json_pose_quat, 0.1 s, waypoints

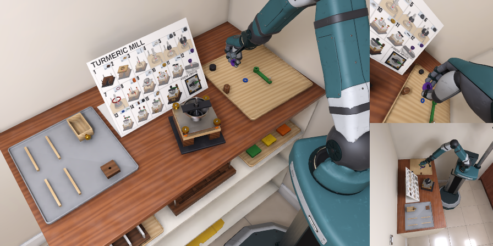R 157 -558 191, -7 -3 -100, 25 -97 1, 17, tips 16 29 124, 24 61 125, 6 61 125. Base. Camera 485 351 1029, -10 -61 -78, -99 17 -1
{"arm": {"position": [0.157, -0.558, 0.191], "rotation": [0.009, 0.991, 0.126, -0.038], "gripper": 0.017, "thumb": [0.016, 0.029, 0.124], "index": [0.024, 0.061, 0.125], "middle": [0.006, 0.061, 0.125]}, "base": [0.000, 0.000, 0.000]}

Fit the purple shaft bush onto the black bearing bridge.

{"arm": {"position": [0.210, -0.514, 0.202], "rotation": [0.009, 0.989, 0.145, -0.037], "gripper": 0.002, "thumb": [0.016, 0.037, 0.123], "index": [0.023, 0.056, 0.124], "middle": [0.006, 0.058, 0.124]}}
